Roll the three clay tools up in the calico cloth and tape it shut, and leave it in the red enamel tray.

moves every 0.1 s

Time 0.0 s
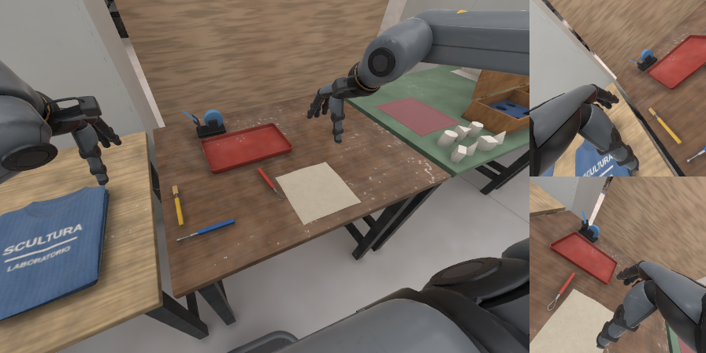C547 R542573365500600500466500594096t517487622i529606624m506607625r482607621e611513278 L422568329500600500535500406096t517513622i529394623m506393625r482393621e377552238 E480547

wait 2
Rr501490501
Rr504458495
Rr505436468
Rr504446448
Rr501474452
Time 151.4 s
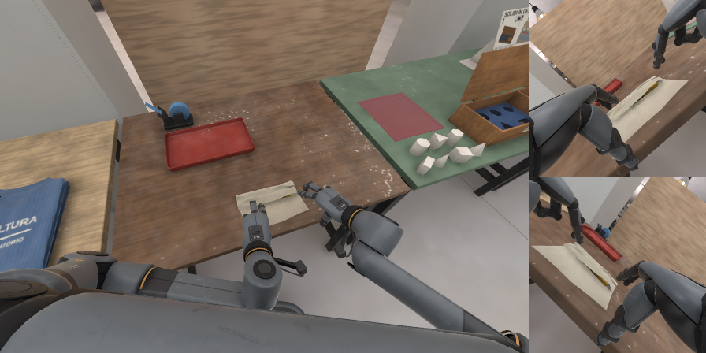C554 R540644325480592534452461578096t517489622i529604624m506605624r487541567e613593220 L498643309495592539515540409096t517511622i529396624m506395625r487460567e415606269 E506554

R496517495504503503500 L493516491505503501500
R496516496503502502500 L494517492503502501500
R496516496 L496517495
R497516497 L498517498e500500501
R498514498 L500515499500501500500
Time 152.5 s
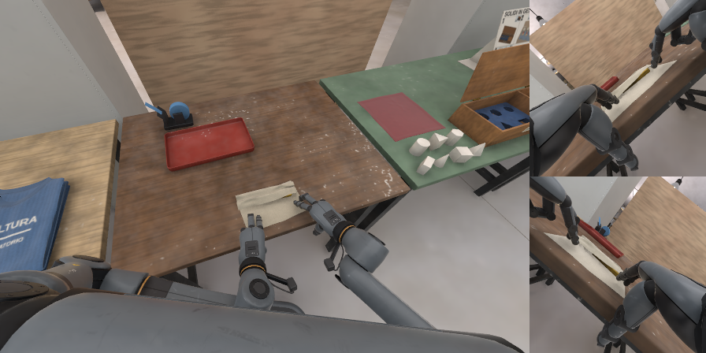C554 R537655323479590538455456578096t517489622i529604624m506605624r487541567e601601211 L496655306496590543511544411096t517511622i529396624m506395625r487460567e413606266 E506554

hold
R499503500 L500503500
R499507500 L500506501
R499507500 L499506501
R500505500 L499503500
R501503498 L500502497
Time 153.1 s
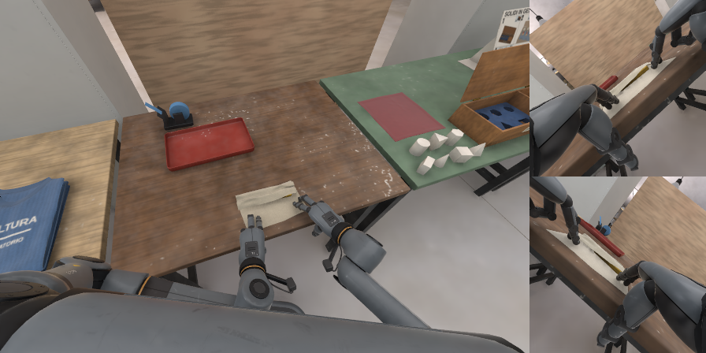C554 R537657323479590538455456578096t517489622i529604624m506605624r487541567e600602211 L496657306496590543511544411096t517511622i529396624m506395625r487460567e413606266 E506554

R502501495 L501501495
R502500492 L502500492m500501500
R503500489 L503499490
R504500487 L504499488
R505500486 L504500487
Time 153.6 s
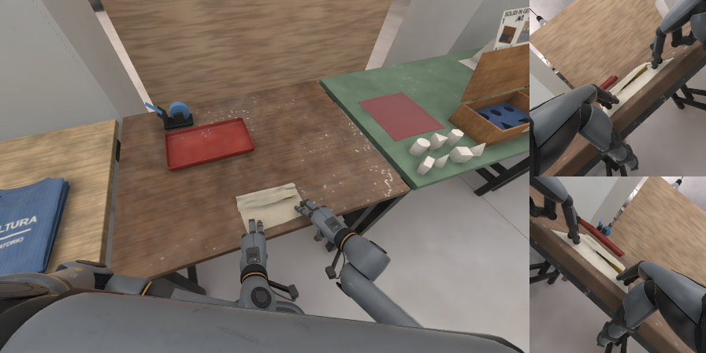C554 R538658318479590538455456578096t517489622i529604624m506606624r487541567e600601206 L497657301496590543511544411096t517511622i529395624m506395625r487460567e414608264 E506554

R505501485 L504500488
R504501485 L504501489
R504501485 L504501489e505503498
R505501486 L503500489
R505500488 L503501490
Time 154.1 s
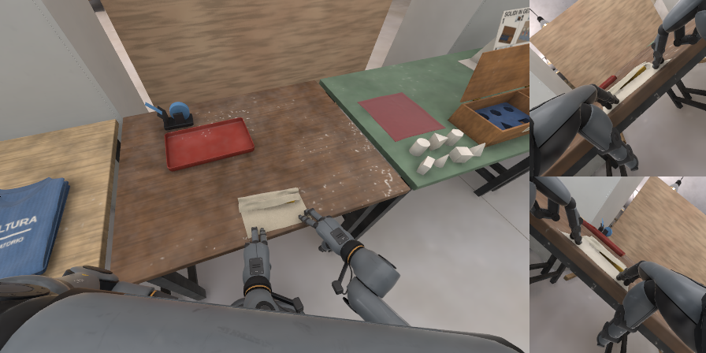C554 R541658310479590538455456578096t517489622i529605624m506606624r487541567e600597198 L499657295496590544511544411096t517511622i529395624m506395625r487460567e416610262 E506554

R503500490 L503501491e503504489
R501500494 L502501494
hold
R500500500
hold
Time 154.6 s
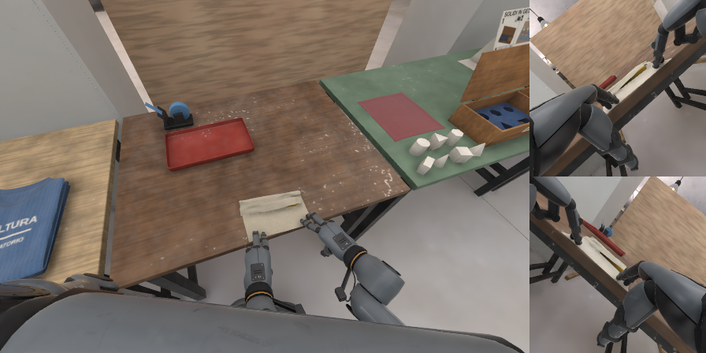C554 R542658307479590538455456578096t517489622i529605624m506606624r487541567e599595196 L500657292496590544511544411096t517511622i529395624m506394625r487460567e417611259 E506554

L499500501m500502500
R500498501 L499498501
R499496502 L499496503
R498496505 L499495507
R497497509 L498495510m500499500
